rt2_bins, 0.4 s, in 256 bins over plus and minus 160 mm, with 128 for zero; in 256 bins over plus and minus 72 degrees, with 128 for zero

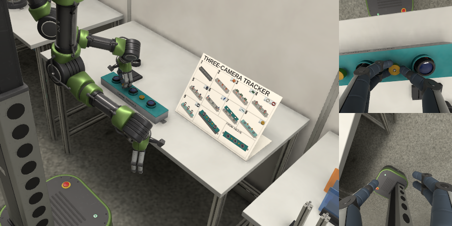R 165 -437 102, 0 0 -100, -80 -60 0, 73, tips 0 -46 145, 12 44 147, -12 45 146. L 468 21 59, 0 -1 -100, 20 98 -1, 14, tips 0 16 144, 12 -14 145, -12 -16 146. Base. Camera -489 -1139 1123, 58 51 -63, 71 -70 8

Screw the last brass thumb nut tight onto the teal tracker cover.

0 128 128 128 128 128 128 108 128 128 128 128 128 128 128 128 128 129 128 128 129 129 88 255 128 128 128 128 128 128 128 128 128 128 128 128
